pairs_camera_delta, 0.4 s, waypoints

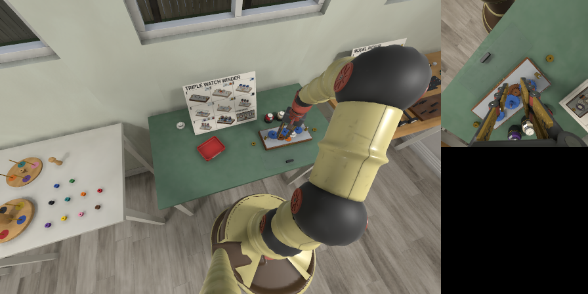R 344 -70 902, 0 47 88, -89 -40 22, 30. Base. Camera 887, 0 -47 -88

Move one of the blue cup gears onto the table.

position x=-12 y=-22 z=+22 rotation rx=+0.0 ry=+12.3 rz=+23.0
